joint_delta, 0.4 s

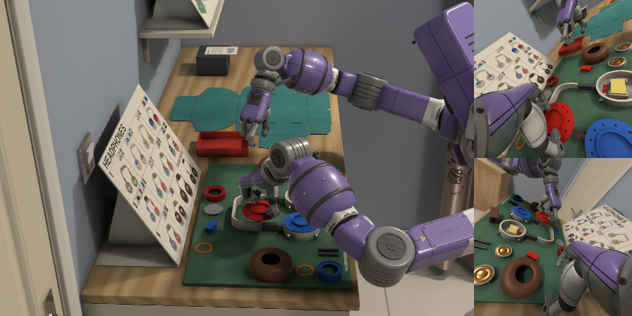R joints 123 38 -62 54 102 -90 -49, 633 -231 93, -1 0 -100, 38 93 0, 32, tips 15 14 108, 16 79 109, 6 44 74, -10 41 66. L joints 114 31 -60 86 74 -78 8, 617 62 67, 2 1 -100, -74 67 -1, 26, tips 17 -19 107, 17 -74 107, 7 -45 63, -10 -42 56. Torso joints 357. Base. Camera 537 1467 988, 8 -87 -48, -100 -8 -3

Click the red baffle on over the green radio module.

R497501500501500502499500t500500500i500500500m500500500r500500500 L493480490566497498547485t500494499i501506498m500501501r500500500 T502 B500500500
